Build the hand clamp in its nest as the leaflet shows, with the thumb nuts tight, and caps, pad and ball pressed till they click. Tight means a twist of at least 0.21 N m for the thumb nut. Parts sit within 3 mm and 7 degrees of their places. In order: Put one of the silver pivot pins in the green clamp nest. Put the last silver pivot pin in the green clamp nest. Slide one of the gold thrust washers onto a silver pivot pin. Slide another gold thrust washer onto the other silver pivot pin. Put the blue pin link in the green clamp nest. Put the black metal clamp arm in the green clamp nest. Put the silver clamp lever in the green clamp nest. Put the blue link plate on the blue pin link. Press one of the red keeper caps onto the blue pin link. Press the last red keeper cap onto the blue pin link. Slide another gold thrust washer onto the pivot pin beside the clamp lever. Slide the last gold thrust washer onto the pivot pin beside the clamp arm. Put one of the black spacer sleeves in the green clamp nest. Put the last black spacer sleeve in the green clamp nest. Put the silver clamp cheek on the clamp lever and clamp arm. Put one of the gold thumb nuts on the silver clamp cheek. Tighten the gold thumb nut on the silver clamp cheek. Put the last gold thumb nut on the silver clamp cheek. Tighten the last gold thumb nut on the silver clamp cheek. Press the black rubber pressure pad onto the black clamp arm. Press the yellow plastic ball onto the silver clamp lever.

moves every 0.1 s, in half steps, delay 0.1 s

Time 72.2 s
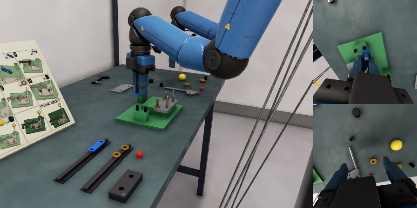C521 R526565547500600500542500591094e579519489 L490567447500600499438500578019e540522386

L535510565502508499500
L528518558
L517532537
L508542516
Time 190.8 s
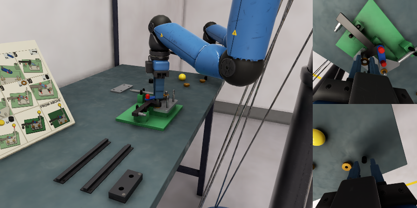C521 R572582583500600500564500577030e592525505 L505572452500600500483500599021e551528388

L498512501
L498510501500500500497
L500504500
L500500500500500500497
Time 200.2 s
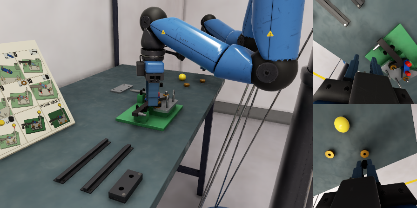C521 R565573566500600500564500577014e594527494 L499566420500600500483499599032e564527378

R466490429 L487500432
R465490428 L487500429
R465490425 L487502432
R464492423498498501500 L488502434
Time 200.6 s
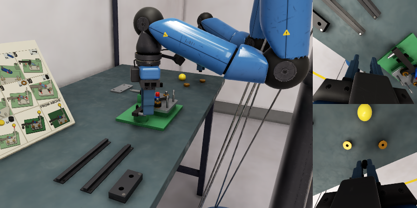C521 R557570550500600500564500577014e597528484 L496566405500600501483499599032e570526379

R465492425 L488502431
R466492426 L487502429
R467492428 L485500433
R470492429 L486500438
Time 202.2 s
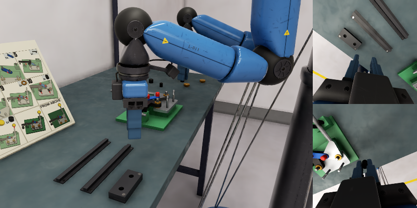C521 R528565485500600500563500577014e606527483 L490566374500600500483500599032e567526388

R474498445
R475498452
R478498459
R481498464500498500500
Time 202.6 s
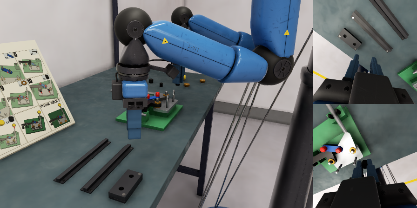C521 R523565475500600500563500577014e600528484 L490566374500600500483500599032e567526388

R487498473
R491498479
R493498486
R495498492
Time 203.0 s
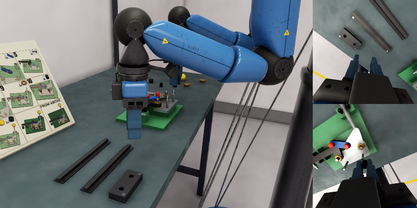C521 R520565468500600500563500578014e596528483 L490566374500600500483500599032e567526388

R498500497
hold
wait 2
R499502498
R499506498
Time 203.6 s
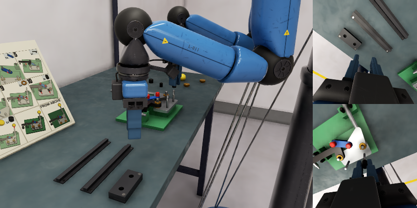C521 R520565467500600500563500578014e595528483 L490566374500600500483500599032e567526388

R499508498
R501508497
R502504499
hold
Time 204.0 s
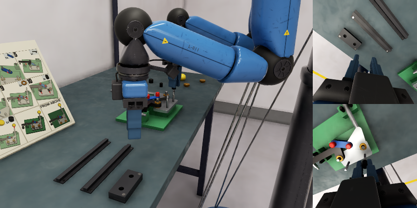C521 R519567466500600500563500578014e595528483 L490566374500600500483500599032e567526388

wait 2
R500500500
R498504501
R498506501
R497506499
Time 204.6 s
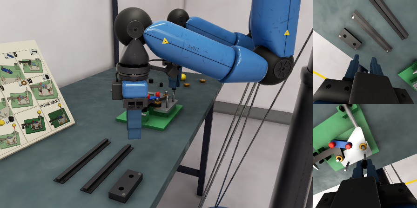C521 R519567467500600500563500578014e595528483 L490566374500600500483500599032e567526388

R499506498
R499506498
R499508498
R500508500
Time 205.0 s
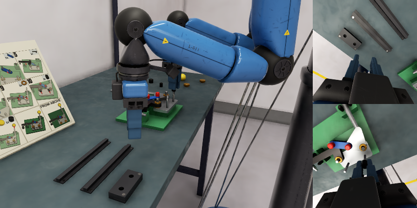C521 R519569467500600500563500578014e595528483 L490566374500600500483500599032e567526388

R500508500
R502510499
R502510499
R500510500
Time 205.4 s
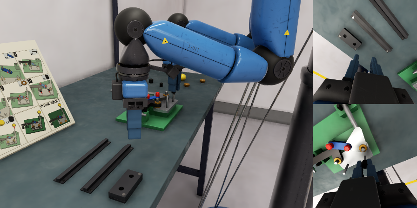C521 R519571467500600500563500578014e596528483 L490566374500600500483500599032e567526388

R500512500
R501512502 L500500500
R500500500
hold
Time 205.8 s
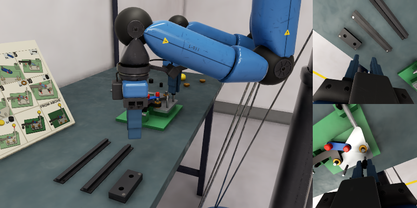C521 R519572467500600500562500578014e596527483 L490566374500600500483500599032e567526388

hold
hold
hold
hold
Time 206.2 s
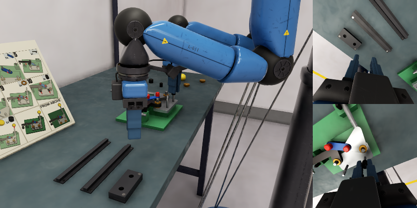C521 R519572467500600500563500578014e596528483 L490566374500600500483500599032e567526388

R501500502
hold
R501502502
R501504502
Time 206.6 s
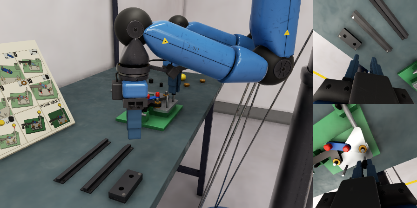C521 R519572467500600500563500578014e596528483 L490566374500600500483500599032e567526388

R501504502
R501506502
R501508502
R500510500
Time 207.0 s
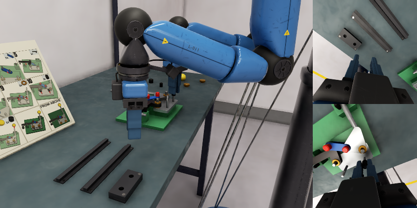C521 R520573467500600500563500578014e597528483 L490566374500600500483500599032e567526388

R500510500
R500510500
R500510500
R499510498
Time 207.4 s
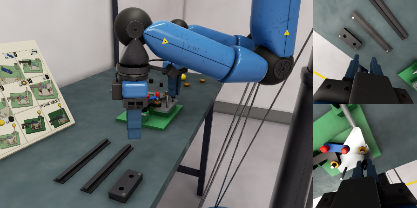C521 R520575467500600500563500578014e597528483 L490566374500600500483500599032e567526388

R500508500
R501508502
R501508502
R498506501
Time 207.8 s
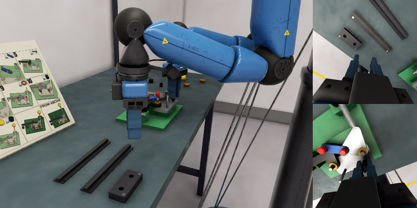C521 R519577467500600500563500578014e597528484 L490566374500600500483500599032e567526388

R498506501
R498506501
R500504500
hold
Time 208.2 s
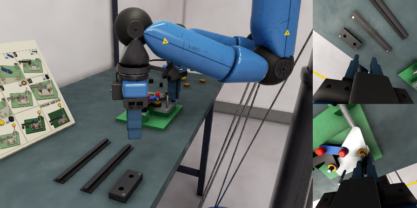C521 R519579467500600500563500578014e597528484 L490566374500600500483500599032e567526388

hold
R500500500500500500515
hold
hold
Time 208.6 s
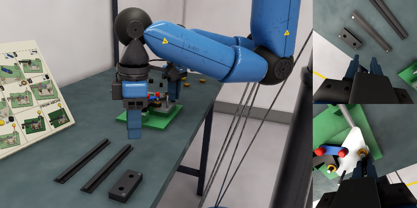C521 R519579467500600500563500578014e597528484 L490566374500600500483500599032e567526388

hold
hold
R500500500
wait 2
R500496500
R500492500
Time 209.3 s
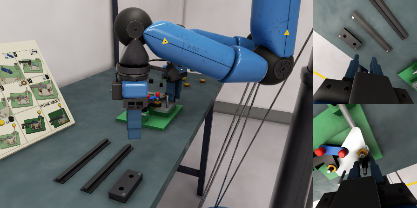C521 R519579467500600500563500578029e597528484 L490566374500600500483500599032e567526388

R501486502
R499480503
R501470502
R502462503
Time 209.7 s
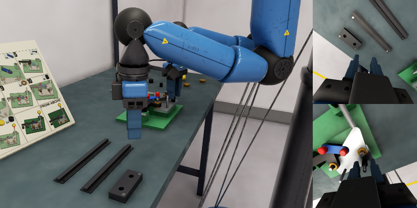C521 R519577467500600500563500578029e597528483 L490566374500600500483500599032e567526388

R500456507
R498454516
R494470535500498500500
R491488556500494500500
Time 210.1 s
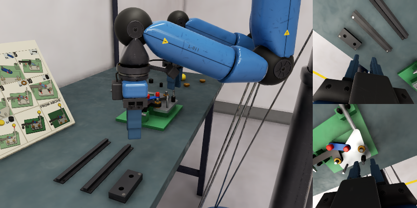C521 R519567469500600500563500578029e596528483 L490566374500600500483500599032e567526388

R493498567500494500500
R492502568500494500500
R491502566502492499500
R490500569502492499500
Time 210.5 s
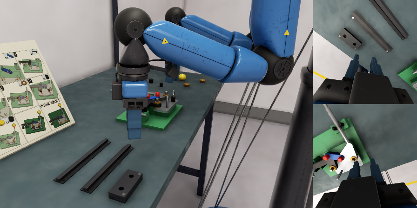C521 R518566482500600499559501581029e595528484 L490566374500600500483500599032e567526388

R493500569500494500500
R495500570500494500500
R494498568503492501500
R492498568503492501500
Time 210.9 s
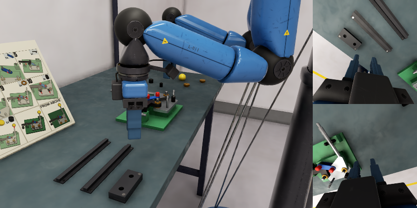C521 R516566498500600499554501584029e592527485 L490566374500600500483500599032e567526388

R493502569500494500500
R494504571500494500500
R493504569502492499500
R489502567503492501500
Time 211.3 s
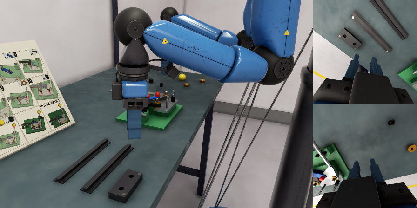C521 R514566513500600499550501587029e587527487 L490566374500600500483500599032e567526388

R489504564501494502500
R492508560500494500500
R493522555502492499500
R494534549502492499500
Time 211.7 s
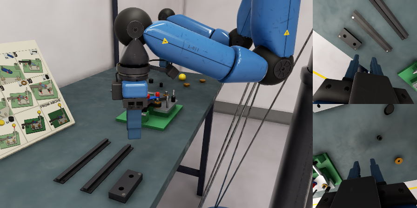C521 R512568528500600499545501589029e581526492 L490566374500600500483500599032e567526388

R492540546501494502500
R494542542501496502500
R495536537501496502500
R496530531
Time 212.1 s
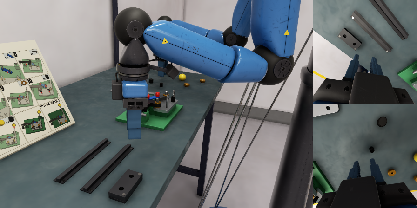C521 R510576538500600499540501591029e578525496 L490566374500600500483500599032e567526388

R498522523502498499500
R498514516
R499510510
R500506507
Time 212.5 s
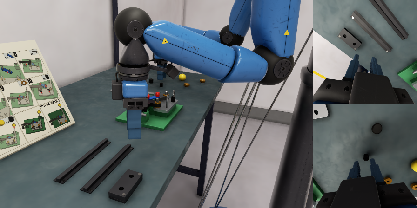C521 R510581543500600499539500592029e575524499 L490566374500600500483500599032e567526388

hold
hold
hold
R500502500
R500506500
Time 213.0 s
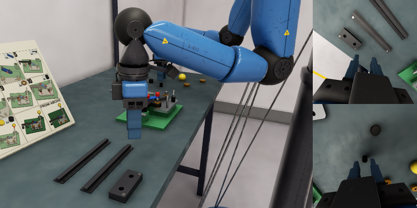C521 R510583544500600500539500592029e575523499 L490566374500600500483500599032e567526388

R500510500
R500510500
R498510501
R498510501
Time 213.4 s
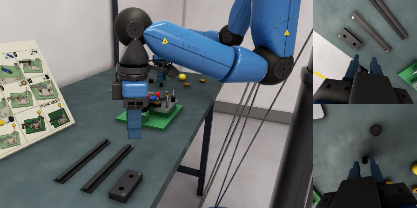C521 R510584544500600500539500592029e575523499 L490566374500600500483500599032e567526388

R500510500
R502510499
R502510499
R502510499
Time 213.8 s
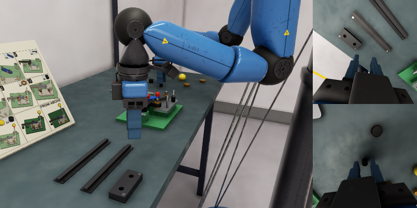C521 R509587544500600500539500592029e575523499 L490566374500600500483500599032e567526388

R500510500
R500510500
hold
hold
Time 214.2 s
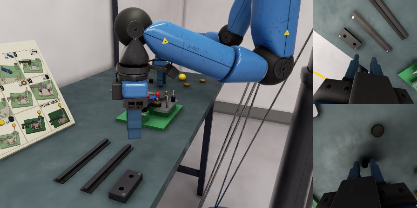C521 R510589544500600500539500592029e575523499 L490566374500600500483500599032e567526388

hold
R500500500500500500495
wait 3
R500498500500500500495
hold
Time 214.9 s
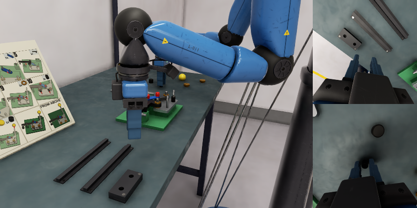C521 R509589544500600500539500592024e575523499 L490566374500600500483500599032e567526388

R500500500500500500495
hold
R500500500500500500495
hold
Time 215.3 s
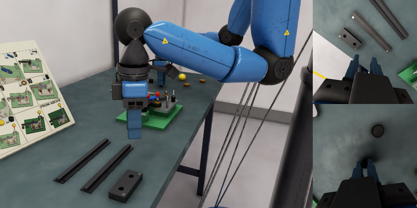C521 R509589544500600500539500592016e575523499 L490566374500600500483500599032e567526388

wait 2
R500496500
R500490500
R500484500
R502476499500498500500
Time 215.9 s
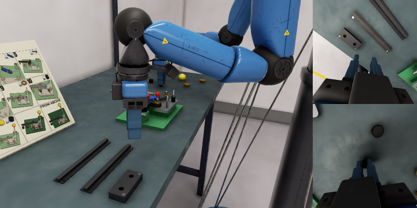C521 R509589544500600500539500592015e575523499 L490566374500600500483500599032e567526388

R500468500
R498462497500498500500
R499458479500496500500
R502458463500496500500
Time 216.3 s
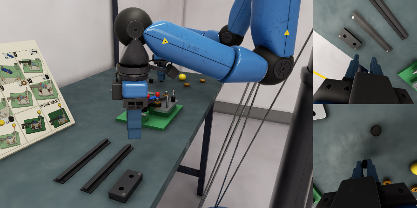C521 R509582544500600500538500593015e575523499 L490566374500600500483500599032e567526388

R501464447500496500500
R501472435498496501500
R502478430497494499500
R501480428499494498500
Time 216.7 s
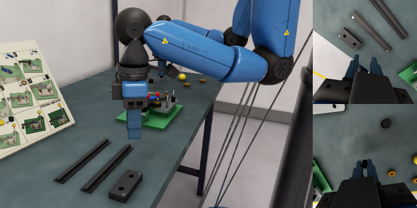C521 R509574533500600500535500594015e579525494 L490566374500600500483500599032e567526388

R501480428500496500500
R501478428498496501500
R501480428498494501500
R501480428499494498500
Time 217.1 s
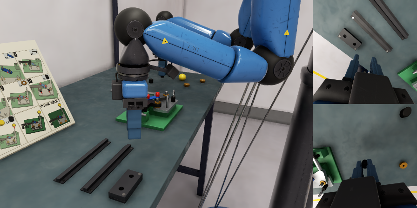C521 R510569517500600500531500595015e583526489 L490566374500600500483500599032e567526388

R502484427499494498500
R503488428
R502492427498496501500
R503494424498494501500
